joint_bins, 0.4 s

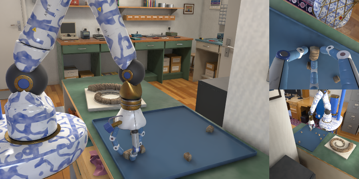R joints 12 18 -18 139 15 26 -129, 332 -122 22, -1 0 -100, 7 100 0, 36, tips 0 -26 147, 22 13 147, -22 13 146. Torso joints 530. Base. Camera 78 -716 441, 39 86 -32, 91 -41 2

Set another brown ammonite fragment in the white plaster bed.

128 128 128 128 128 128 128 47 128 132 128 124 126 128 131 126 128 128 128 128 128
